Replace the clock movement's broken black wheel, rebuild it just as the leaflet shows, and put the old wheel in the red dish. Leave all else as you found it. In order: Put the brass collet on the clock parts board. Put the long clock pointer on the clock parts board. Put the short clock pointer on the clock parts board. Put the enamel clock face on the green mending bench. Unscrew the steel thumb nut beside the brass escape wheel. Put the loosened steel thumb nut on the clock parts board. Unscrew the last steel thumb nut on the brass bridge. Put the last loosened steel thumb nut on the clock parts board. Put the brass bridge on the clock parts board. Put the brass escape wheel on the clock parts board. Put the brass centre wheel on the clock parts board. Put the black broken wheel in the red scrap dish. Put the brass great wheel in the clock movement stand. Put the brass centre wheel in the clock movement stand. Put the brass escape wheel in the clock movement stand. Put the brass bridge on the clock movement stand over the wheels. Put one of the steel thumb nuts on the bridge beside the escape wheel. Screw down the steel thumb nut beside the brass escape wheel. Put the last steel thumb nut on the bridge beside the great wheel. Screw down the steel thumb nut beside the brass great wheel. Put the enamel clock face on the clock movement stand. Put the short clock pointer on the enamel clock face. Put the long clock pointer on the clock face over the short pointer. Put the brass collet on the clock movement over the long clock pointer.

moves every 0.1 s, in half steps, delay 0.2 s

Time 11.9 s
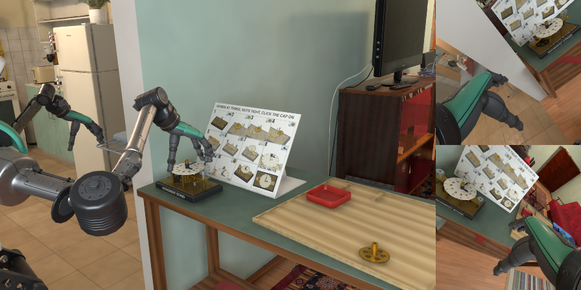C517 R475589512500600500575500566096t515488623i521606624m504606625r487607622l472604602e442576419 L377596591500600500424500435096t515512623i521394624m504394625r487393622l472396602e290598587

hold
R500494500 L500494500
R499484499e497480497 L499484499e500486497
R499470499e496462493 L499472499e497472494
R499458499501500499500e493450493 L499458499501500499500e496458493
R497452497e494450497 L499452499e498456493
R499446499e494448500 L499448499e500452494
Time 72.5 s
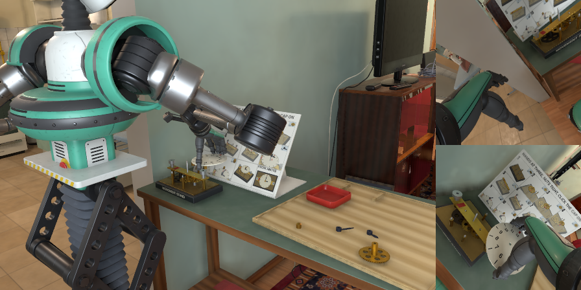C517 R488606561500600505540495592096t515482620i521611622m504608625r487608620l473600605e522556462 L387612595500600500432500427096t515512623i521394624m504394625r487393622l472396602e322557510

R545528457499500502500
R540540463
R535550467
R527558472
R523564476502502501500
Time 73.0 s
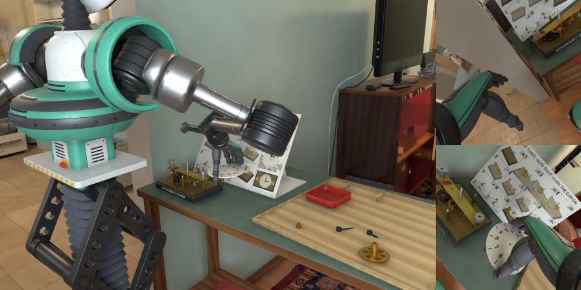C517 R501613549499600506540494592096t515482620i521611622m504608625r487608620l473600604e525551446 L388612595500600500432500427096t515512623i521394624m504394625r487393622l472396602e322557510

R519568479
R517568482500500500500
R510558490e492512502
R506544494e494512506
R503530499e494510506
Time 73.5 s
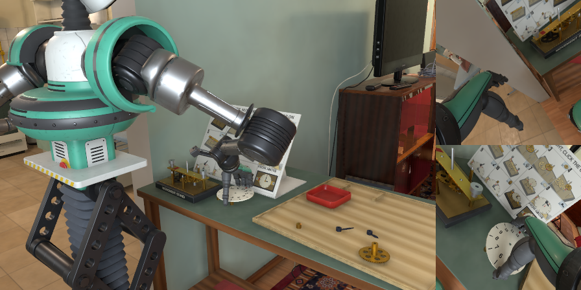C517 R507631543499600507540494591096t515482620i521611622m504608625r487608620l472601604e522554440 L388612595500600500432500427096t515512623i521394624m504394625r487393622l472396602e322557510

R498520499
R500506500
Ri500495502m502498500
hold
hold
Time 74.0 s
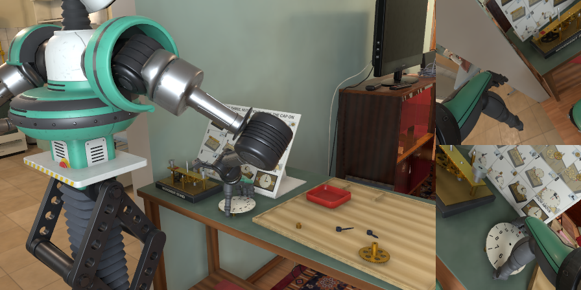C517 R508638543499600507540494591096t515482620i521611622m504608625r487608620l472601604e521556442 L387611595500600500432500427096t515512623i521394624m504394625r487393622l472396602e322557510

R500502500t499502501i499497501m500498501r500499500l500501500
Rt499500500i499500500m499500500r499500500
R500500500t500499499i500501499m499501499r500501499
Rt500498499i500502499m500502499r500502499l500501499
Rt500498499i500502499m500502499r501503498l500502499
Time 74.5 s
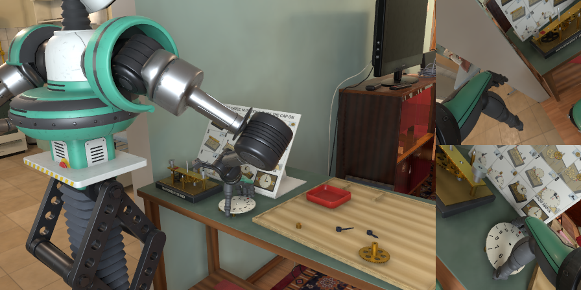C517 R508638543499600507540494591096t515481620i521612621m504609625r487608620l472601604e521556442 L387612595500600500432500427096t515512623i521394624m504394625r487393622l472396602e322557510

R500496500t499497498i500503498m500503498r500503498
R500484500t505492494i500508494m500510493r500510494l500509494
R500472500t500491494i500508494m500511492r500511494l499515488
R501468498t497495497r500508495
R500472500t497498498
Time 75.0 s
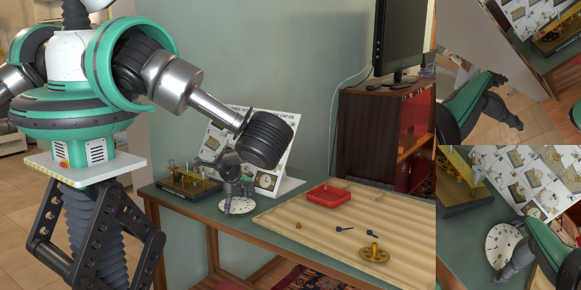C517 R508636543499600507540494591096t517476616i521618617m504617619r487616615l472608600e521556441 L388612595500600500432500427096t515512623i521394624m504394625r487393622l472396602e322557510

R500482500r500501499
hold
Rl500502498
Rt501497499
Ri500499500
Rt502501501i500497502m500499501r500499501
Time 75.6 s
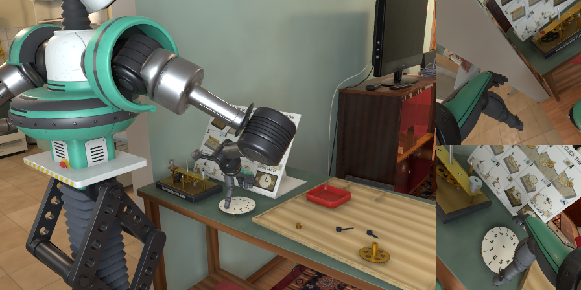C517 R508631542499600507540494591096t513473614i521622614m504622615r487622612l472617593e523553440 L388612595500600500432500427096t515512623i521394624m504394625r487393622l472396602e322557510

Rt502506505i501493506m501495504r500482504l500493505
Rt502511507i502487509m502490507r501437495l503460514
Rt500513507i502486508m502487508r502425469l506430496
Rt500510504i501491504m502489506r502446452l506434463
Rt499506502r501481462l504466455
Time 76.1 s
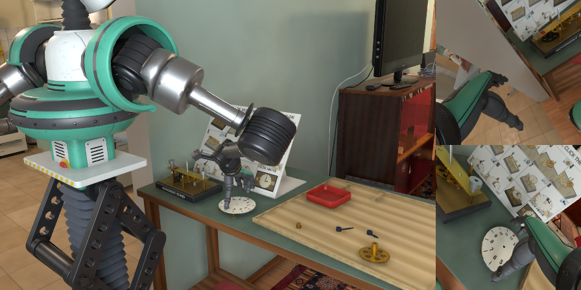C517 R508631543499600507540494591096t517480619i523612621m505615621r488576614l474589607e523553440 L388612595500600500432500427096t515512623i521394624m504394625r487393622l472396602e322557510

Rt499502501r501497486l501493474
Rr501500498l500500491
Rr501500498l500501497
R496492502t500511501i500490501m500495500r500500496l501501497
R491478508500504500500t500512501i500485501m500489500
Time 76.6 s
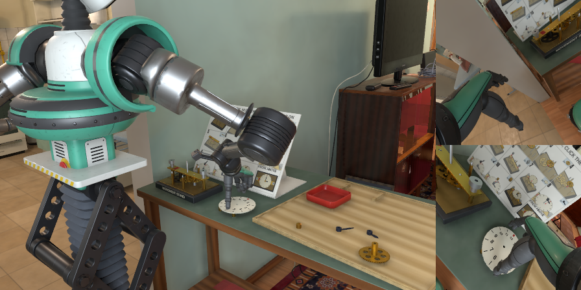C517 R508631543499600507540494591096t515487623i523606624m507606625r490540570l478538562e523553440 L388612595500600500432500427096t515512623i521394624m504394625r487393622l472396602e322557510

R480460519500508500500t500511501i501485501m500488500
R467446534497512501500t500511500i501487500m500488500
R456440544496514500500t500513500i500487500m500488500e502512554
R449438549496516500500t500512500i500488500m500488500e497514567
R448444551496518500500t500511500i500489500m500488500e490520575
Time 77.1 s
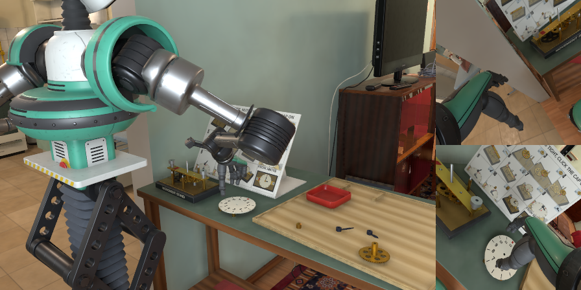C517 R502622548499600506547495588069t515504624i524585625m507591625r490540566l479539559e523554444 L388611595500600500432500427096t515512623i521394624m504394625r487393622l472396602e322557510

R447452553497518498500t500510500i500495500m500488500e481522581
R446466550497518498500t500499500i500499500m500499500e473524584
R445474552498518499500t500503500i500496500m500498500r500500498l500500499e466522584
R452490544497516501500i500498500m500496500r500499500l500500501
R469508531498510499500t500505500m500495500r500500501l500500501
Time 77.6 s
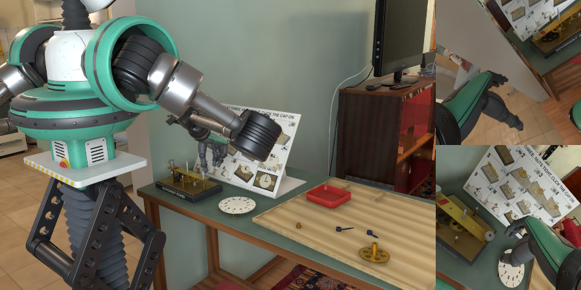C517 R488609561500600503561498579044t515516625i524574625m507577625r490540566l479539559e519559464 L388611595500600500432500427096t515512623i521394624m504394625r487393622l472396602e322557510

R484516516498506499500i500499500m500499500r500500501
R494514506t500507499i499497499m500498499r500501498l500500498
Rt500501500i500501500m500499500r500500499l500500499
R501502498
Rr500500501l500500501
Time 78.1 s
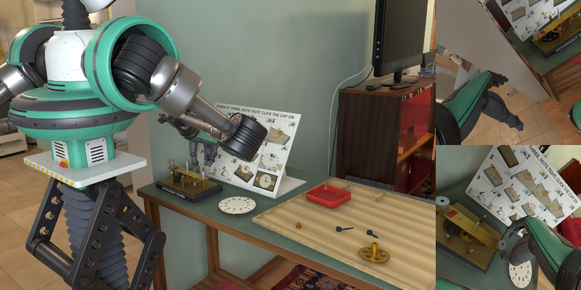C517 R482611567500600501567499575033t515523624i523570625m507572625r490540565l479539559e512563475 L388612595500600500432500427096t515512623i521394624m504394625r487393622l472396602e322557510

hold
R500500500
hold
R500500500
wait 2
R500510500
R498520499
R498524499
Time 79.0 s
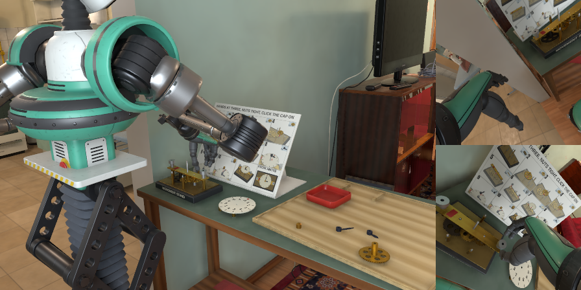C517 R482611567500600501566499575035t515522625i524573625m507572625r490540566l478539560e512563475 L388612595500600500432500427096t515512623i521394624m504394625r487393622l472396602e322557510

R500520500501500498500
hold
R500504500
hold
Rt500506500i500495500m500495500
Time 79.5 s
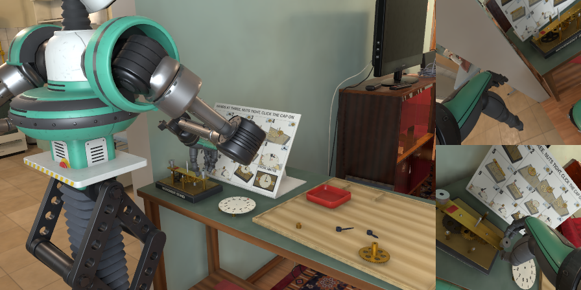C517 R482616567501600501566498575035t515522625i524573625m507572625r490540566l478539560e511565475 L388612595500600500432500427096t515512623i521394624m504394625r487393622l472396602e322557510

hold
Rt500505500i500495500m500495500
Rt500505500i500495500m500495500
Rt500504500i500495500m500495500
Rt500504500i500495500m500495500
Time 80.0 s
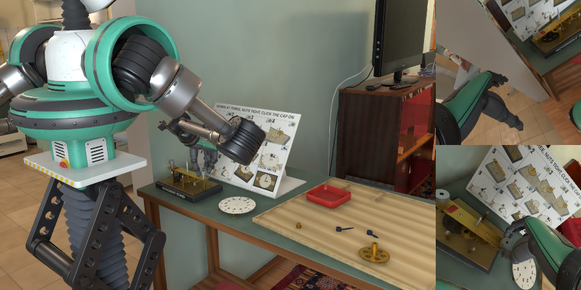C517 R482616567501600501566498575025t515527625i524568625m507567625r490540566l478539560e511565475 L388612595500600500432500427096t515512623i521394624m504394625r487393622l472396602e322557510

Rt500499500i500499500m500498500
Rt501511497i499495499m500496498r500500499l501500499
Rt502522493i498491497m499491496r500500497l501500497
Rt503529488i498486495m499487494
R500498500500492500500t504527489r500500497l501500497
R500498500500476500500t504527489i498485495m499487494r500500497
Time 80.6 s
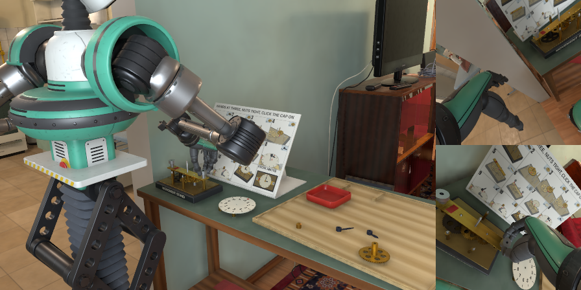C517 R482616567501600501566498575016t514532624i524563625m506562625r490540564l479539558e511565475 L388612595500600500432500427096t515512623i521394624m504394625r487393622l472396602e322557510

R500498500500466500500l501500498
R500498500500464500500r500500497l500500498e525478484
R500498500500464500500
R499498502499464502500r500501497l500500498
R499498502499464502500
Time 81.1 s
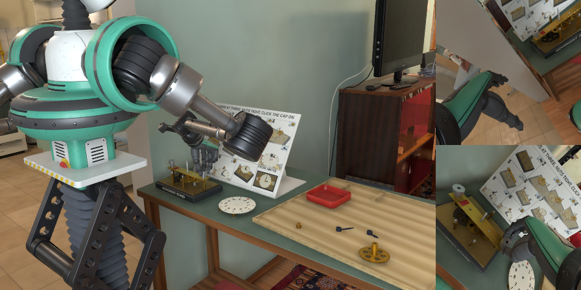C517 R482616567501600501546498589015t515532624i524563625m505561625r490540560l479539554e515562472 L388612595500600500432500427096t515512623i521394624m504394625r487393622l472396602e322557510

R500498500502462501500
R500498500502462501500r499501499l500501499
R499498502500464500500
R497498501498464499500e518472501
R498500499499462502500r500501499l500501499
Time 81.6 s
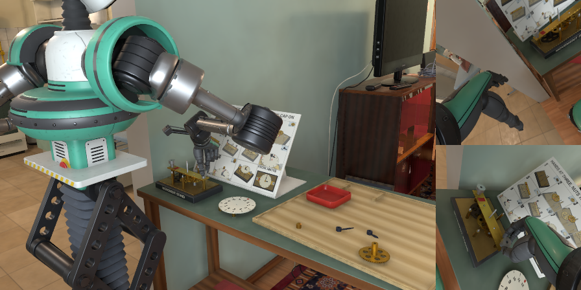C517 R482616567501600502512498599015t515532624i524563625m505561625r490541557l479540552e520557468 L388612595500600500432500427096t515512623i521394624m504394625r487393622l472396602e322557510

R498500499499462502500
R498500499500464500500
R498498499500472500500
hold
hold
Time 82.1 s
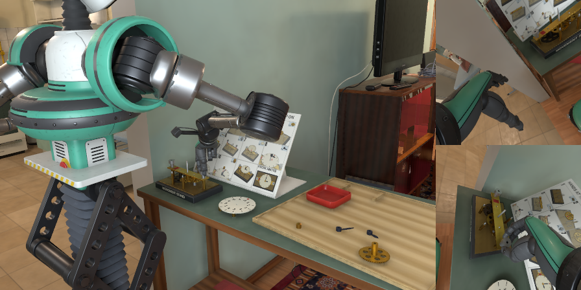C517 R482616567501600502478498598015t515532624i524563625m505561625r490542556l478541551e524550468 L388612595500600500432500427096t515512623i521394624m504394625r487393622l472396602e322557510

hold
R498500499500480500500t503524491i497486495m501490496r500501499l500501500
R497502498498456499500t502522492i497487495m501491496
R498502499498440499500t502520493i498487496m501491497
R498502499497430501500t503519494i499488496m500492497
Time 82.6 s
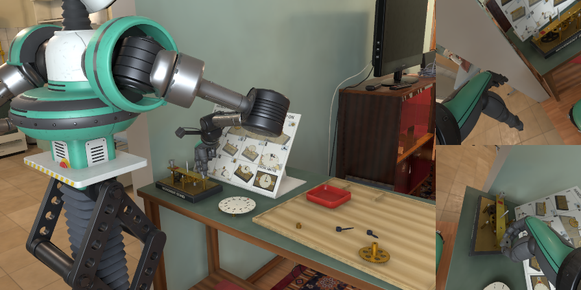C517 R482616567501600502465498594015t515532624i524563625m506561625r490543556l478542551e525548469 L388612595500600500432500427096t515512623i521394624m504394625r487393622l472396602e322557510

R499502497497422501500t503519494i499489497
R499502497498414499500t503518494
R499502497499406502500i498490497m500493497
R499502497497398501500
R499502497498392499500t503517494e449498590
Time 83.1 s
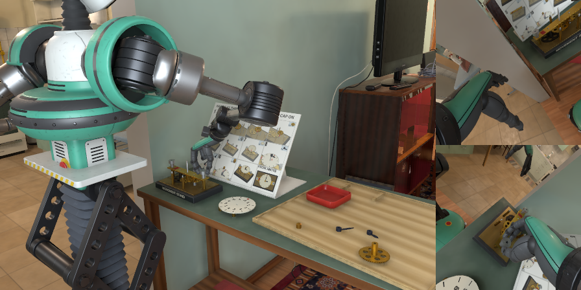C517 R482616568502600502412500548015t514532624i524563625m506562625r490543556l478542551e524544478 L388612595500600500432500427096t515512623i521394624m504394625r487393622l472396602e322557510

R499500497498390499500
R499500497497390498500
R501500498497390498500
R502500497499390497500e421478579
R502500497499390497500
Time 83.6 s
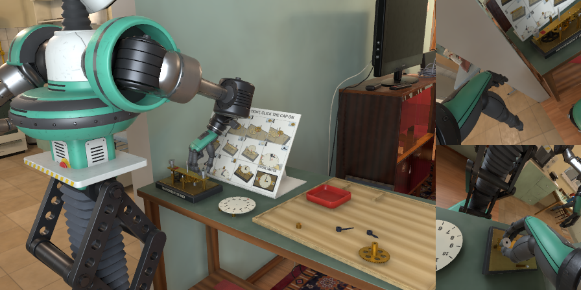C517 R482616568500600502413501451016t515531624i524563625m507561625r490543556l478542551e509544501 L387612595500600500432500427096t515512623i521394624m504394625r487393622l472396602e322557510

R504498498498390496500
R503498499498410496500
R503500499499436497500e482502508
R504500498501464498500
hold
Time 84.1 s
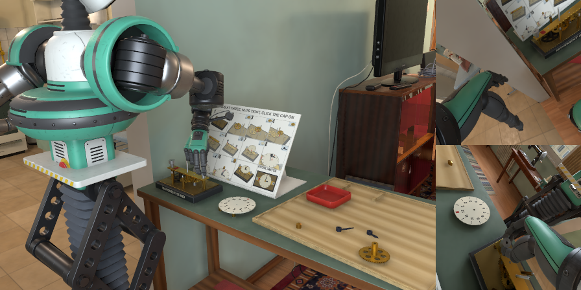C517 R481616568500600501487501401016t515531624i524562625m507561625r490543556l478542551e491540516 L387612595500600500432500427096t515512623i521394624m504394625r487393622l472396602e322557510

Rt503518495m499495499
hold
Rt502515496i498492498
R503500499500504500500t501507498i499497499m500498499
R503500499500506500500t500500499i501500500m501500500
R503500499500520500500t500499500i501501500m501501500
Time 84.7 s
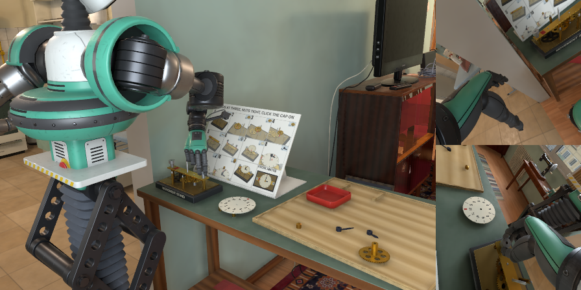C517 R481616567500600502498502400016t514530624i524562625m506561625r490543556l478542551e491541516 L387612595500600500432500427096t515512623i521394624m504394625r487393622l472396602e322557510

R503500502500538500500t501499500i500502500m501502500
R503500502500566500500t501499500i500503500m500503499
R502500501502594501500t501496500i500505500m500505499r500500501
R500500500502608501500t501494500i500507500m500508499r500499502l500500503
R501500498502610501500m500507500r500498506l501498505e576520435
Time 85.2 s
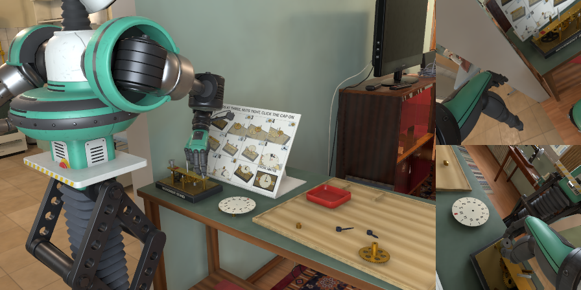C517 R482616568501600501469501405022t514528624i524565625m507565625r490543556l478542551e492542515 L387612595500600500432500427096t515512623i521394624m504394625r487393622l472396602e322557510

R501500498502610501500m500504501r500499504l501497506
R498498499503612502500t500499500r500497504l500499503
R498500499503612502500r500498503l500500502e572524398
R498500499502612504500r500499503l500500502
R498500499502608504500r500500502
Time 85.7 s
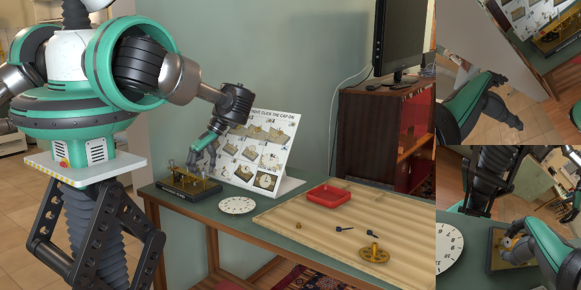C517 R482617568502600501403502476035t515522624i524571626m507573625r490541561l478540557e510548497 L388612595500600500432500427096t515512623i521394624m504394625r487393622l472396602e322557510

R498498499503604502500r500500502
R497498498502602501500r500501502l501500501
R495498497502598504500e504528431
R494498499503596502500l501499501e475566435
R496500500502600501500
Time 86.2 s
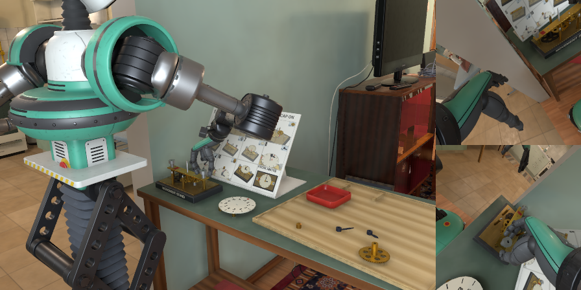C517 R483617567502600500427501568035t515522624i524572626m507572625r490539565l478540559e522551473 L388611595500600500432500427096t515512623i521394624m504394625r487393622l472396602e322557510

R499498502503604499500t500504500i500496500m500496500e454564472
R498496503505606498500t500505500i500494500m500494500
R496496502503610499500t500505500
R498496503503612499500t500505500i500494500m500494500
R499496502503606499500t500504500i500494500m500494500e425546547
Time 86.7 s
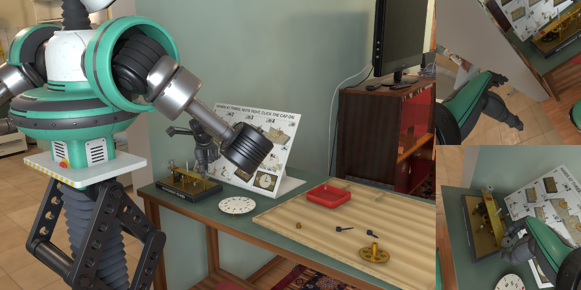C517 R482617567500600501511499599029t515525624i524568626m507569626r490540566l479539560e512568463 L388611595500600500432500427096t515512623i521394624m504394625r487393622l472396602e322557510

R497498501501584498500t500504500i500499500m500494500
R498500499501554498500t500504500m500500499
R498498499501508498500t501504499i499495499m499497499l500500499
R498500499498464499500t502511497i499492498m499494497r500500497l500500498
R500500500498424499500t503516495i498489497m499490496l501500497e560470463
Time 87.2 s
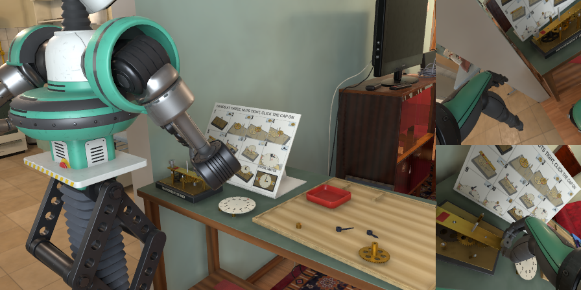C517 R482616567500600502580499560019t514529625i524564626m507564626r490540566l479539560e495579472 L387612595500600500432500427096t515512623i521394624m504394625r487393622l472396602e322557510

R498500499500400500500t502516495r500500497
R498500499499392502500t502517495i498488497m500491497r500500497l501500497
R498500499499390502500m500492497r500500497
R498500499499396502500r500500497l500500498
R499500497499402502500r500500497l500500498
